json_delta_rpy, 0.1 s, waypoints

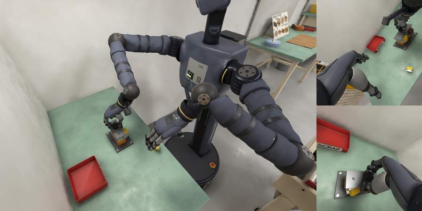R 560 -93 119, 0 0 -100, 87 -49 0, 20, tips 15 31 124, 25 67 125, 5 66 124, -10 42 57, -22 41 51. L 473 202 262, 0 0 -100, -91 42 0, 96, tips 15 12 123, 21 -106 124, 4 -106 125, -13 -107 122, -28 -104 102. Base. Camera 688 466 737, -43 -60 -68, -81 59 -1

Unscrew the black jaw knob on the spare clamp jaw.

{"right": {"position": {"x": 2.3, "y": 0.4, "z": 1.6}, "rotation": {"roll": -0.1, "pitch": -0.1, "yaw": 31.7}, "grip": 0.05, "thumb": {"thumb_x": 2.6, "thumb_y": 32.0, "thumb_z": -14.9}, "index": {"index_x": -3.3, "index_y": -15.7, "index_z": -5.4}, "middle": {"middle_x": 0.1, "middle_y": -14.0, "middle_z": -5.4}, "ring": {"ring_x": -1.0, "ring_y": 1.0, "ring_z": -1.0}, "little": {"little_x": 0.6, "little_y": -0.7, "little_z": 0.5}}, "left": {"position": {"x": 0.6, "y": -0.5, "z": 0.0}}}
